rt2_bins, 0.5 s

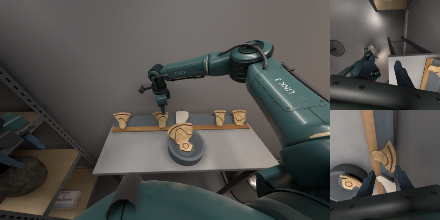R 549 -126 133, 5 -11 -99, 100 -8 5, 47. L 366 330 212, 0 -1 -100, 87 -49 1, 47. Base. Head -15 42. Camera 110 -22 532, 72 -19 -67, -26 -97 0

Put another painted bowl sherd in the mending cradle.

0 140 129 107 144 103 101 145 128 128 128 128 128 128 147 128 128 128 128 128
